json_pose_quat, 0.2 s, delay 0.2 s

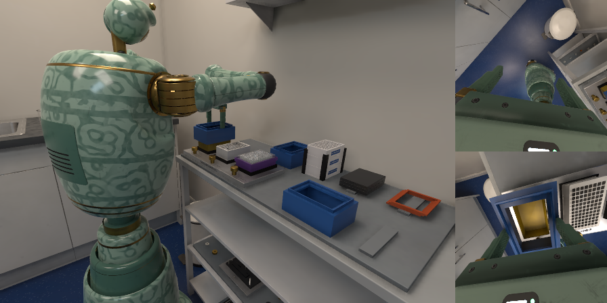R 466 -87 154, 0 0 -100, -35 -94 0, 95. L 380 345 219, 0 0 -100, 29 -96 0, 110. Base. Camera -432 -717 400, 80 50 -33, 53 -85 1
{"right": {"position": [0.466, -0.087, 0.154], "rotation": [0.000, 0.984, -0.178, 0.001], "gripper": 0.095}, "left": {"position": [0.380, 0.345, 0.219], "rotation": [0.001, -0.989, -0.145, -0.002], "gripper": 0.110}, "base": [0.000, 0.000, 0.000]}

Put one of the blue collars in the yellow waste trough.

{"right": {"position": [0.466, -0.087, 0.145], "rotation": [0.001, 0.984, -0.178, -0.001], "gripper": 0.081}}
